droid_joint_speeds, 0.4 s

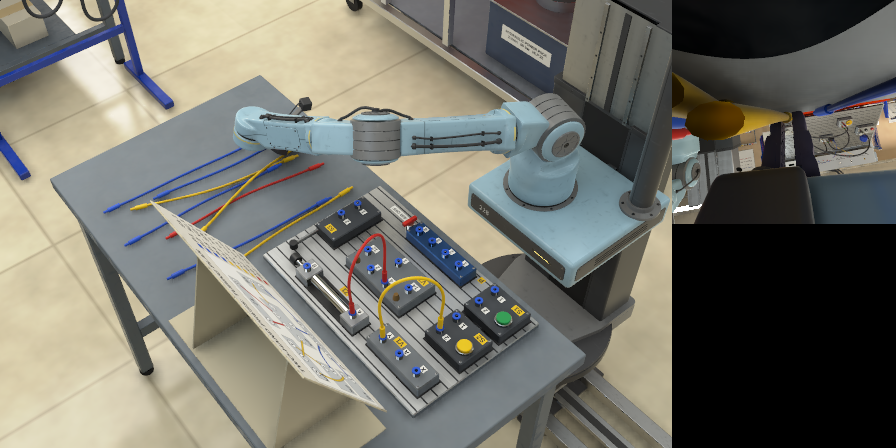R joints 13 73 -59 71 -15 96 -98, 413 -433 15, -72 -12 -68, 16 -99 0, 9. Torso joints 455. Base. Camera 1201 881 1398, -37 -56 -74, -80 60 -5

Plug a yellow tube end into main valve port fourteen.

[-0.03, -0.23, -0.12, 0.06, 0.16, 0.01, -0.20, 1.00, -0.002, 0.000, 0.000, 0.000]
